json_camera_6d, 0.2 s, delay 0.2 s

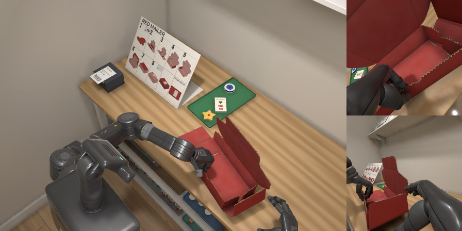R 323 346 1128, -49 -9 87, 37 -92 12, 96, tips 15 -12 123, 21 106 124, 4 107 125, -12 107 122, -28 104 102. L 122 228 1341, -5 65 76, -89 31 -33, 0, tips 15 -37 124, 22 -49 125, 4 -50 125, -13 -48 122, -27 -49 109. Base. Camera 2045, -1 -63 -78
{"right": {"position": [0.323, 0.346, 1.128], "rotation": [-0.787, -0.382, -0.484, 0.372, -0.920, 0.120], "gripper": 0.096, "thumb": [0.015, -0.012, 0.123], "index": [0.021, 0.106, 0.124], "middle": [0.004, 0.107, 0.125], "ring": [-0.012, 0.107, 0.122], "little": [-0.028, 0.104, 0.102]}, "left": {"position": [0.122, 0.228, 1.341], "rotation": [0.450, 0.690, -0.566, -0.891, 0.311, -0.330], "gripper": 0.000, "thumb": [0.015, -0.037, 0.124], "index": [0.022, -0.049, 0.125], "middle": [0.004, -0.050, 0.125], "ring": [-0.013, -0.048, 0.122], "little": [-0.027, -0.049, 0.109]}, "base": [0.000, 0.000, 0.000]}

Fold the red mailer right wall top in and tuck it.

{"right": {"position": [0.316, 0.360, 1.138], "rotation": [-0.884, -0.142, -0.446, 0.146, -0.989, 0.024], "gripper": 0.096, "thumb": [0.015, -0.011, 0.123], "index": [0.021, 0.106, 0.124], "middle": [0.004, 0.107, 0.126], "ring": [-0.012, 0.106, 0.122], "little": [-0.028, 0.104, 0.102]}, "left": {"position": [0.122, 0.229, 1.342], "rotation": [0.453, 0.689, -0.566, -0.890, 0.312, -0.332], "gripper": 0.001, "thumb": [0.015, -0.060, 0.114], "index": [0.020, -0.041, 0.123], "middle": [0.005, -0.046, 0.123], "ring": [-0.011, -0.042, 0.119], "little": [-0.027, -0.049, 0.109]}, "base": [0.000, 0.000, 0.000]}
